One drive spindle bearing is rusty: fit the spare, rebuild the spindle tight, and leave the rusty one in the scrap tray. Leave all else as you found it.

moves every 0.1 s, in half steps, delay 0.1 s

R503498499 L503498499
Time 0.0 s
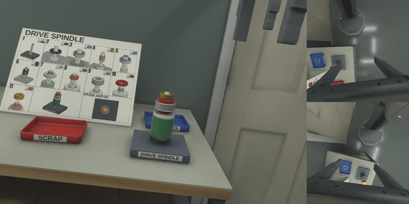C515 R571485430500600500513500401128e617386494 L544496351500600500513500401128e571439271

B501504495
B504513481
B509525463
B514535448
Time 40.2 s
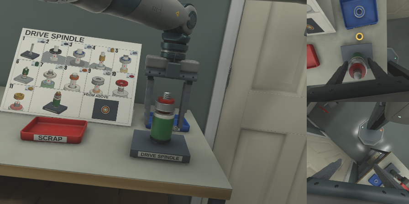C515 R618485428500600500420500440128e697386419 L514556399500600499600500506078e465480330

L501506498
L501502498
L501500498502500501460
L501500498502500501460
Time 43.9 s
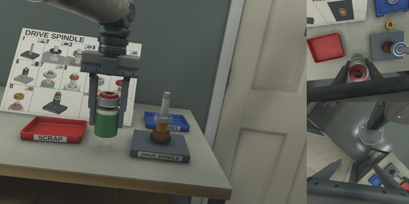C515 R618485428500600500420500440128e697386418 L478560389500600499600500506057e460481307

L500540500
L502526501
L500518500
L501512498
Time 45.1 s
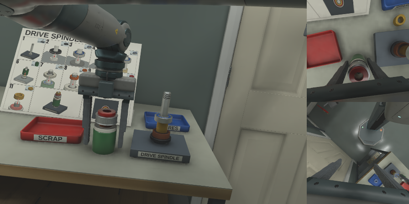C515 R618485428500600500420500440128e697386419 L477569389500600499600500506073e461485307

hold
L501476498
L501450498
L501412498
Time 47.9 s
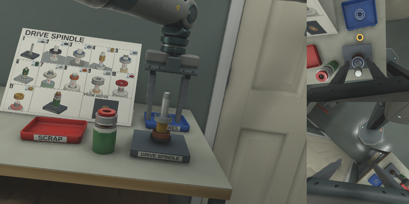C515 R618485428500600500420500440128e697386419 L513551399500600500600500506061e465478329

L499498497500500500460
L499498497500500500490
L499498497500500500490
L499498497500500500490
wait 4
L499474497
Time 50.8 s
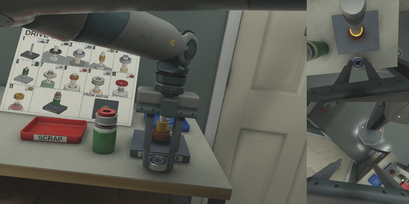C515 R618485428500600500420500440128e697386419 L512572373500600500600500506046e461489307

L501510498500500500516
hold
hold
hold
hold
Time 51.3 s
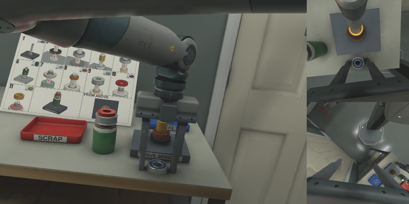C515 R618485428500600500420500440128e697386419 L512573373500600500600500506062e461489307

hold
L503474499
L503444499
L503404502
L502374504e493428500
L502356508
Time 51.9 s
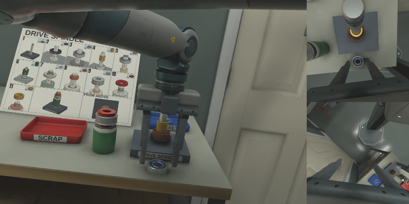C515 R618485428500600500420500440128e697386419 L512564374500600500600500506062e461484307

L500348516500500500487
L502346527
L503350541
L505368566
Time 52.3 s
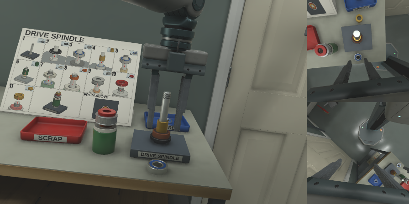C515 R618485428500600500420500440128e697386419 L512542376500600500600500506049e461471310

L508392588e520436584
L508438607
L508484612
L507544586
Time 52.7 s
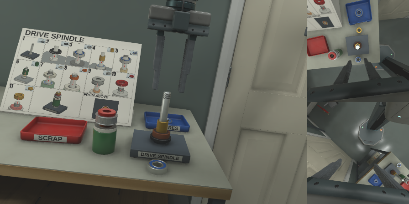C515 R618485428500600500420500440128e697386419 L513526390500600500600500506049e464463323

L504592551
L504626521
L501638505e501576510
L503626499
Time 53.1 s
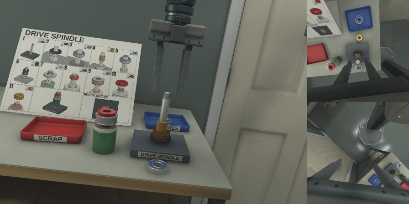C515 R618485428500600500420500440128e697386419 L513539399500600499600500506049e465472330

L501602498
L501568498
L499538497
L501516498
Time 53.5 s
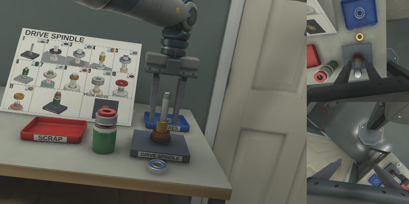C515 R618485428500600500420500440128e697386419 L513555399500600499600500506049e465479330

hold
hold
L501500498500500500460
L501498498500500500460
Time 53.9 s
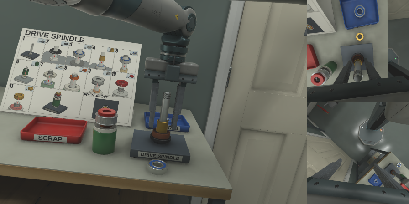C515 R618485428500600500420500440128e697386419 L513556399500600500600500506048e465480330

L501498498500500500465
hold
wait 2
L501474498
L501446498
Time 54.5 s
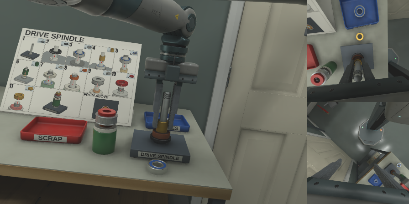C515 R618485428500600500420500440128e697386419 L513556399500600500600500506029e465480330

L501408498
L502380497
L501364494e500420496
L503360490
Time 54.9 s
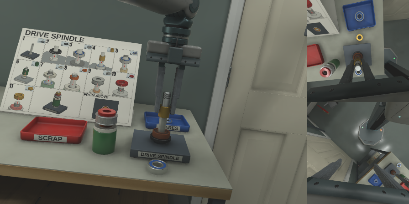C515 R618485428500600500420500440128e697386419 L513540399500600500600500506029e465471329

L520378475
L541402455
L569442427
L586476414
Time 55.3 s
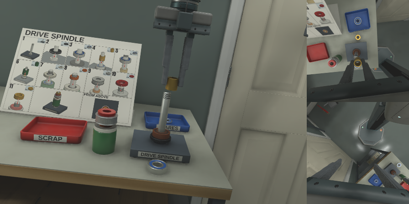C515 R618485428500600500420500440128e697386418 L518524394500600500600500506029e465461327

L594520409
L593554414
L583588426e501546522
L570610441e502564527
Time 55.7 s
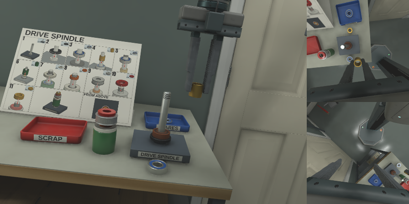C515 R618485428500600500420500440128e697386419 L532530381499600500600501506029e465463329

L554630456e504584528
L540640464e505600519
L527644474e506608510
L517642482e509604505
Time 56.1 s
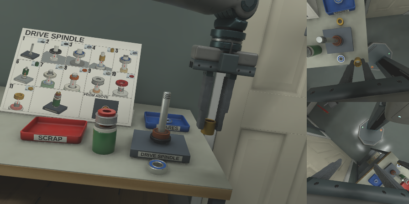C515 R618485428500600500420500440128e697386419 L539551375500600499600500506029e466477332

L511624490
L503600495
L502568497
L501542498
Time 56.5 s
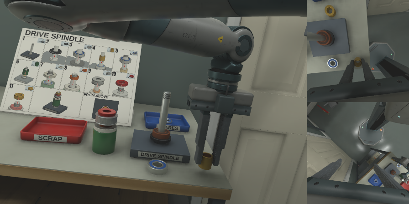C515 R618485428500600500420500440128e697386419 L540568374500600499600500506029e467490332

L501522498
L503512499502500501516
hold
hold
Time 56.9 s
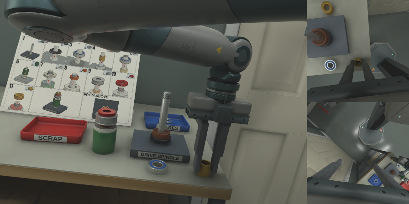C515 R618485428500600500420500440128e697386419 L540570374500600500600500506029e467491332

hold
hold
L501506498
L501498498500500500500
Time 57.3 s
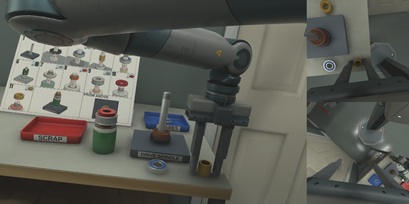C515 R618485428500600500420500440128e697386419 L540571374500600500600500506045e468492332

hold
hold
hold
hold
L501472498
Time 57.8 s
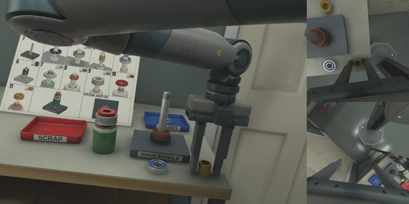C515 R618485428500600500420500440128e697386419 L540571374500600500600500506045e468492332

L500440500
L499400502e491428504
L496372502e494406506
Re493500503 L493356508e493394500
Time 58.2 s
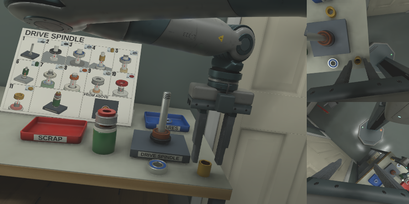C515 R618485428500600500420500440128e697386419 L539559375500600500600500506045e467484333

L485352514500500500521e495390492
L470356527
L453364540
L436384557
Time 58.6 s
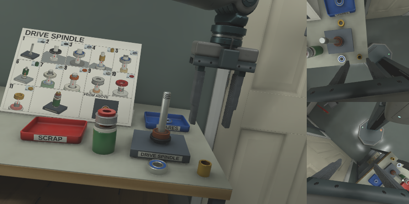C515 R618485428500600500420500440128e697386418 L536537378500600501600500506066e466468331

L419406573
L406440588
L402470595e502490504
L413512583
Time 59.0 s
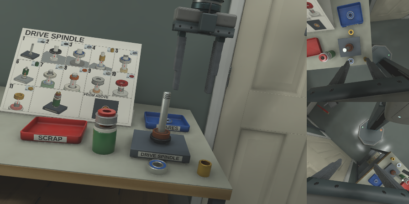C515 R618485428500600500420500440128e697386418 L522526391501600500600499506066e465462328

L433550562
L459590538
L479620520
L492640505
